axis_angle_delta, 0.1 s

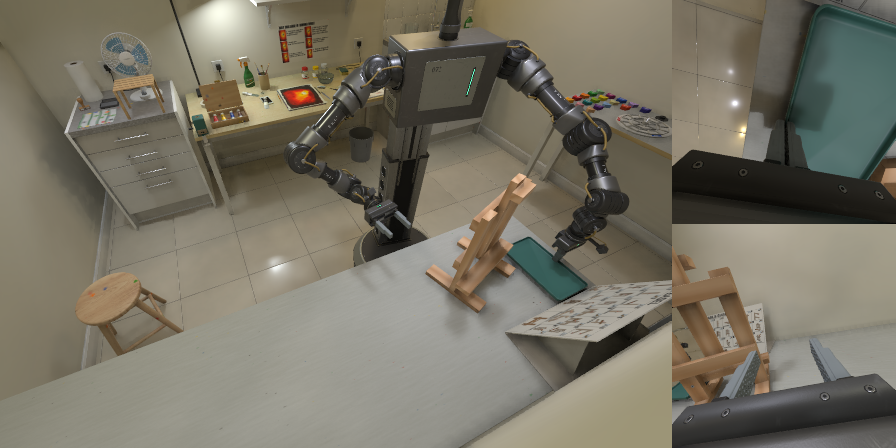R 475 -274 220, 94 34 0, 34 -94 0, 70. L 594 348 27, 1 -2 -100, 21 -98 2, 2. Base. Camera 1106 -611 975, -68 13 -73, 21 98 -2

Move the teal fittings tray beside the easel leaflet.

right position: 0.0 0.0 0.0
left position: -0.5 0.2 1.5; rotation: -0.95 0.30 0.03 0.5; gripper: 0.0
base: 0.0 0.0 0.0
